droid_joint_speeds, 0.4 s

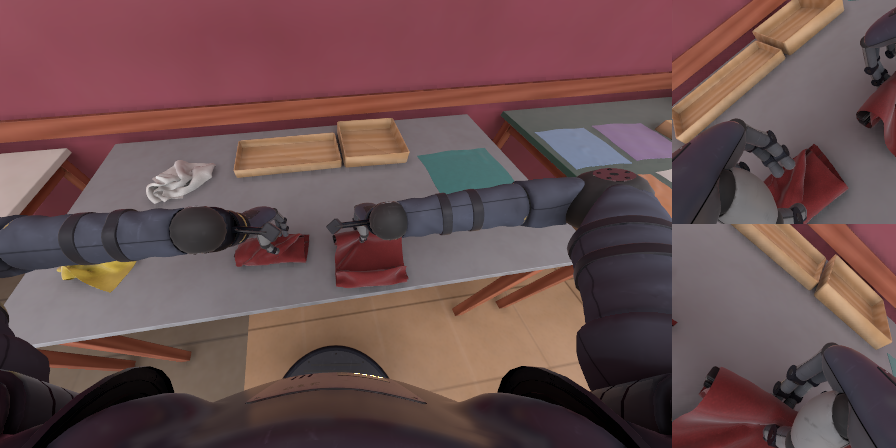R joints 80 35 -106 120 33 -73 92, 473 -70 52, 0 0 -100, 99 13 0, 14, tips 15 26 125, 24 54 126, 6 55 127, -10 43 56, -22 41 51. L joints 77 61 -95 141 38 -66 84, 408 140 117, -2 -17 -98, -99 16 0, 34, tips 15 -22 124, 24 -71 126, 7 -71 126, -10 -40 66, -21 -39 59. Torso joints 683. Base. Head 0 54. Camera 123 0 584, 58 0 -81, 0 -100 0

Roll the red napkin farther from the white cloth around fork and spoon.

[0.22, -0.01, 0.10, -0.04, 0.31, 0.00, -0.15, 1.00, 0.000, 0.000, 0.000, 0.000, 0.000, 0.000, 0.000, 0.000, 0.000, 0.000, 0.000, 0.000, 0.000, 0.000, 0.000, 0.00, 0.00, 0.00, 0.00, 0.00, 0.00, 0.00, 0.64, 0.000, 0.000, 0.000, 0.000, 0.000, 0.000, 0.000, 0.000, 0.000, 0.000, 0.000, 0.000, 0.000, 0.000, 0.000, 0.000, 0.000, 0.000, 0.000, 0.00, 0.00]
